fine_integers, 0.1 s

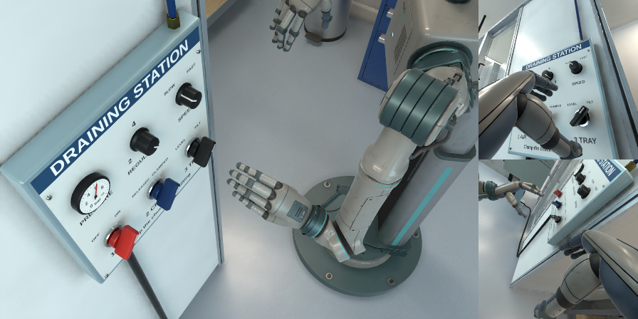R 351 101 213, 0 0 -100, 72 69 0, 93, tips 15 -10 122, 21 103 119, 4 105 123, -13 105 119, -28 101 98. L 432 392 95, 83 -53 -18, -39 -31 -87, 93, tips 15 8 122, 22 -104 119, 4 -104 123, -13 -101 120, -28 -97 101. Camera 398 856 864, 7 -55 -84, -99 -12 0
35108,10107,21287,-12308,-28888,-12,9310,1482,-972,12204,2128,10338,11907,394,10491,12291,-1256,10536,11947,-2838,10149,9843,43217,39168,9508,-14918,16124,-17659,9310,1546,825,12206,2246,-10356,11906,423,-10390,12282,-1261,-10126,12033,-2765,-9711,10080

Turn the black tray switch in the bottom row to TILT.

35168,10101,21271,-12317,-28888,0,9310,1481,-970,12204,2128,10337,11907,393,10490,12291,-1256,10535,11947,-2838,10148,9843,42768,39500,9553,-14895,16145,-17695,9310,1533,990,12159,2156,-10434,11876,401,-10530,12252,-1261,-10477,11988,-2869,-10119,9883
